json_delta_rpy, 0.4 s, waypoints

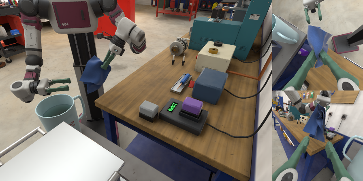R 420 -51 1008, 0 100 0, 100 0 0, 50. L 418 145 1091, 7 -56 -82, -100 -4 -5, 3. Camera 1132 157 1453, -79 16 -59, 20 98 0

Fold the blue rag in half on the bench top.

{"left": {"position": {"x": -0.3, "y": -1.0, "z": -0.1}, "rotation": {"roll": 0.0, "pitch": 0.0, "yaw": 2.0}, "grip": 0.01}}
